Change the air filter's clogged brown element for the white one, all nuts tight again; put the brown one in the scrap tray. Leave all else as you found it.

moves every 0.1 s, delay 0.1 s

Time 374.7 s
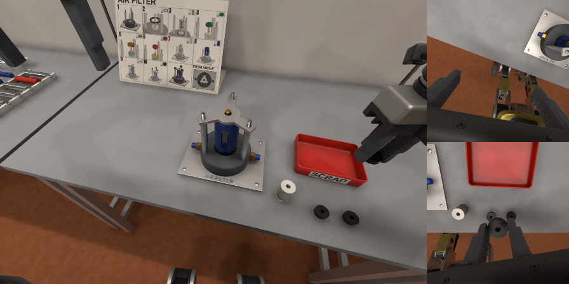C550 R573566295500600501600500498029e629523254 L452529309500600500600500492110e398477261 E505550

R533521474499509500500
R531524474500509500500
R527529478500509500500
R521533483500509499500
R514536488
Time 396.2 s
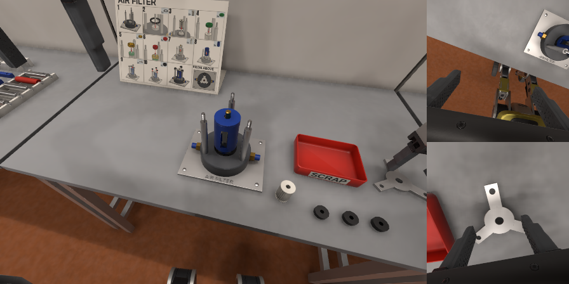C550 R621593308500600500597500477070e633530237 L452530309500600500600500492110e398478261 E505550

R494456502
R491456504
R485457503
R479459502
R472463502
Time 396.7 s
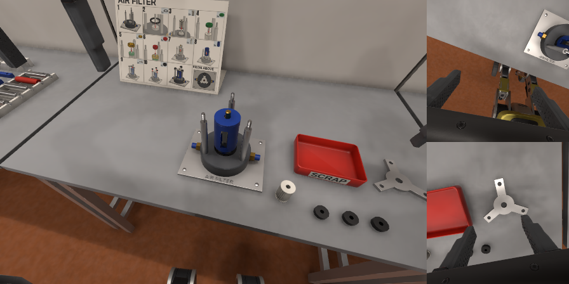C550 R616570309500600500597500477070e632527240 L452530309500600500600500492110e398478261 E505550

R465468504
R460476506e494489524
R457483507
R455489507
R453493508
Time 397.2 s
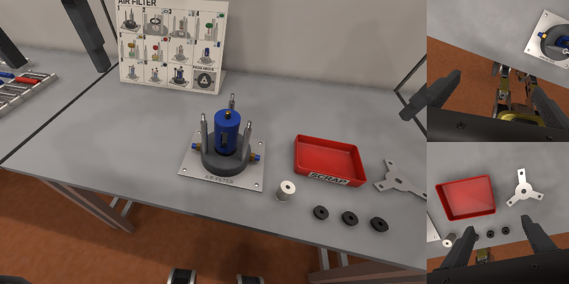C550 R597555311500600500597500477070e630523251 L452530309500600500600500492110e398478261 E505550

R452496509
R452498510
R452499509e481491532
R452499508
R452499507
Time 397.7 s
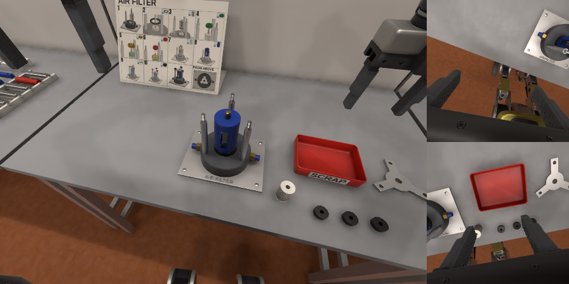C550 R572553316500600500597500477070e621520269 L452530309500600500600500492110e398478261 E505550

R453500506
R454501506
R454500506
R454500509e468492526
R453500510
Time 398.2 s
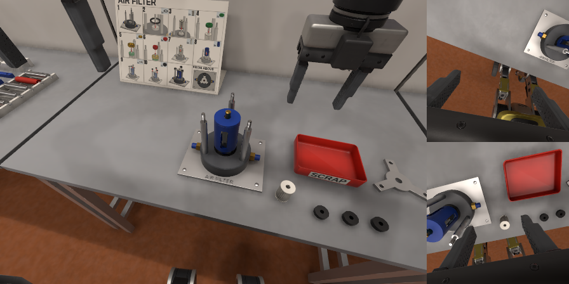C550 R546553319500600500597500477070e607516285 L452530309500600500600500492110e398478261 E505550

R453500510
R453500509
R456499507
R460500505
R468508504
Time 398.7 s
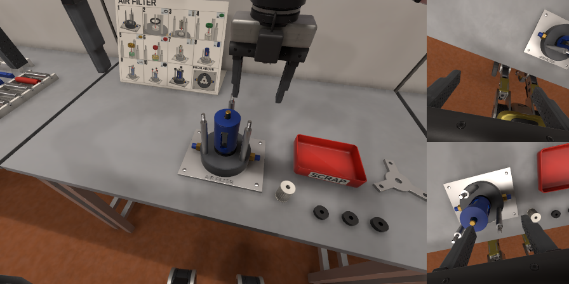C550 R523553324500600499597500477070e586513297 L452530309500600500600500492110e398478261 E505550

R476516503501499501500
R487520502
R496519501
R500515501500500500500
R500510501
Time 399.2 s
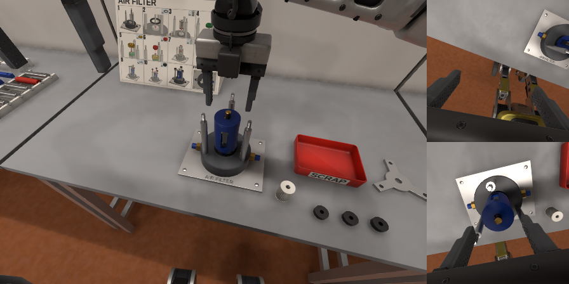C550 R510560325500600500598500478070e577516301 L452530309500600500600500492110e398478261 E505550

R500505501
hold
hold
hold
R500501499500500500504
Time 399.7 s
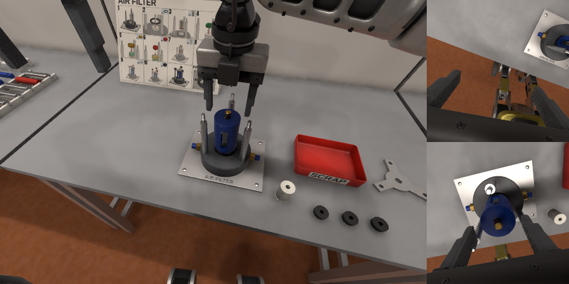C550 R511563326500600500597500478070e578518301 L452530309500600500600500492110e398478261 E505550

R500503499
R500505499
R500506498
R500507499
R500509500
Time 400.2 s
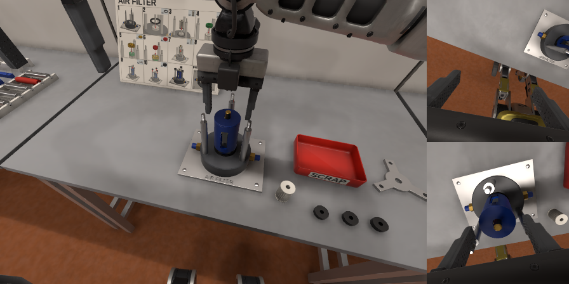C550 R511565325500600500598500478074e578519301 L452530309500600500600500492110e398478261 E505550

R500511500
R500513499
R501513499
R501512499
R500509499
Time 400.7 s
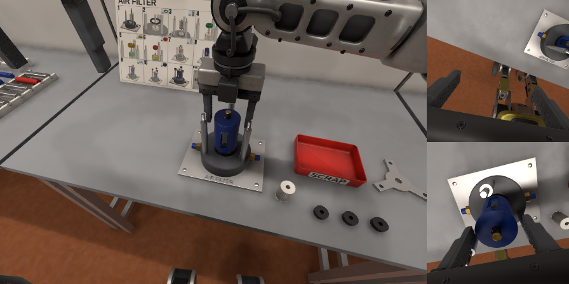C550 R511571325500600500597500478074e579522301 L452530309500600500600500492110e398478261 E505550

R500507499
R500506499
R501505500
hold
hold
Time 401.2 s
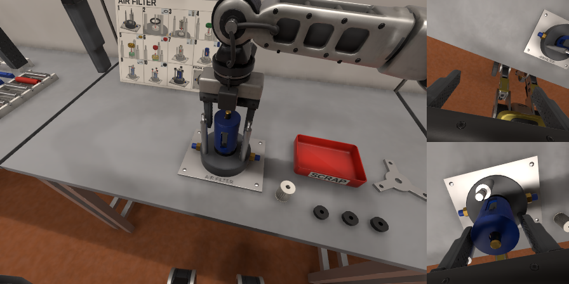C550 R511575324500600500597500478074e579524301 L452530309500600500600500492110e398478261 E505550

hold
R499500501500500500491
R498500502
R498500502
R498500502500501500500
hold
